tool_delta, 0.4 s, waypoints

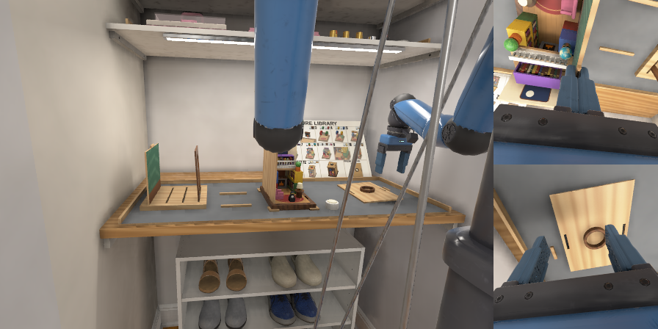R 514 208 896, -1 100 8, -99 0 -15, 76. L 82 129 864, -3 96 26, -99 0 -13, 4. Base. Camera 328, 1 22 98, 100 -2 0

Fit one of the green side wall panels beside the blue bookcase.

R500500500500500500499 L501500503500500500497
